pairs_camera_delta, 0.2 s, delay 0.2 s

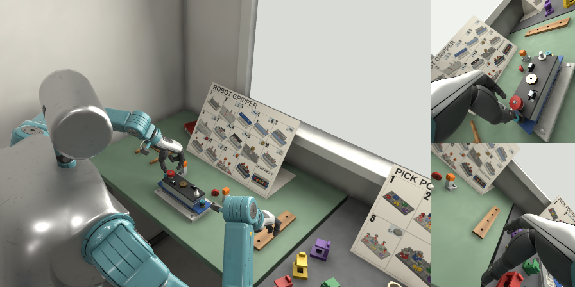R 121 275 1127, -3 82 57, 75 -36 56, 96, tips 15 -12 123, 21 106 124, 4 106 125. L -152 87 1412, -3 82 57, -93 18 -31, 19, tips 15 -22 125, 15 -69 125, 6 -43 74. Base. Camera 970, 3 -82 -57

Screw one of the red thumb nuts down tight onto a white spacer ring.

R: position x=+0 y=+0 z=-1 | L: position x=-6 y=+15 z=-18 rotation rx=+0.4 ry=-9.5 rz=-6.2 grip=-3 thumb thumb_x=-1 thumb_y=-3 thumb_z=+0 index index_x=+0 index_y=+0 index_z=+0 middle middle_x=+0 middle_y=+0 middle_z=-1 | base forward=+0 left=+0 turn_left=+0.0
